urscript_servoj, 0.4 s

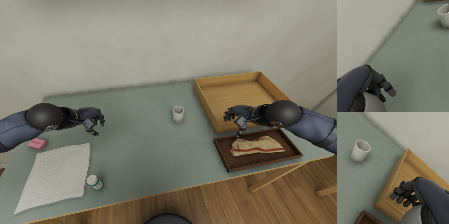R joints 45 71 -56 127 49 -63 45, 472 -260 193, 1 0 -100, 97 22 0, 65, tips 15 7 124, 21 87 126, 4 87 125, -13 88 122, -27 89 109. L joints 43 75 -55 129 49 -61 46, 462 280 192, 0 0 -100, -98 19 0, 17, tips 15 -24 124, 15 -69 126, 6 -44 74, -10 -41 66, -21 -39 60. Torso joints 805. Base. Head 0 49. Camera 128 0 673, 66 0 -75, 0 -100 0
servoj([0.7900, 1.2347, -0.9702, 2.2226, 0.8486, -1.1060, 0.7847]) # right
rq_move(81) # right
set_thumb([0.015, 0.007, 0.124]) # right
set_index([0.021, 0.087, 0.126]) # right
set_middle([0.004, 0.087, 0.125]) # right
set_ring([-0.013, 0.088, 0.122]) # right
set_little([-0.027, 0.089, 0.109]) # right
servoj([0.7547, 1.3086, -0.9540, 2.2431, 0.8591, -1.0627, 0.8052]) # left
rq_move(209) # left
set_thumb([0.015, -0.024, 0.124]) # left
set_index([0.015, -0.069, 0.126]) # left
set_middle([0.006, -0.044, 0.074]) # left
set_ring([-0.010, -0.041, 0.066]) # left
set_little([-0.021, -0.039, 0.060]) # left
set_torso([0.805])
set_base([0.000, 0.000, 0.0000])
set_head([-0.0006, 0.8500])

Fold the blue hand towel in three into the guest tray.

servoj([0.7893, 1.2370, -0.9698, 2.2217, 0.8501, -1.1034, 0.7831]) # right
rq_move(80) # right
set_thumb([0.015, 0.006, 0.124]) # right
set_index([0.021, 0.086, 0.126]) # right
set_ring([-0.013, 0.087, 0.122]) # right
set_little([-0.027, 0.090, 0.109]) # right
servoj([0.7548, 1.3060, -0.9544, 2.2438, 0.8566, -1.0650, 0.8070]) # left
rq_move(208) # left
set_index([0.015, -0.070, 0.126]) # left
set_base([0.000, 0.000, -0.1594])
